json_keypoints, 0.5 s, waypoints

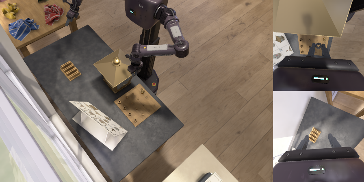R 452 -421 395, 42 -22 -88, -86 -41 -31, 69. L 414 229 277, 1 0 -100, -98 19 -1, 22. Base. Camera 1183 762 1725, -40 -26 -88, -64 77 7
{"right": {"points": [402.3, -395.1, 500.9, 490.4, -403.0, 408.5, 414.1, -438.9, 381.3]}, "left": {"points": [413.0, 229.4, 397.0, 393.5, 233.3, 276.9, 434.7, 225.5, 277.2]}, "base": [0.0, 0.0, 0.000]}

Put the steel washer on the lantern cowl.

{"right": {"points": [402.2, -395.9, 500.1, 490.3, -403.8, 407.7, 414.0, -439.8, 380.6]}, "left": {"points": [426.7, 96.9, 513.0, 416.8, 98.9, 392.9, 437.8, 94.9, 393.0]}, "base": [0.1, 0.1, 0.000]}
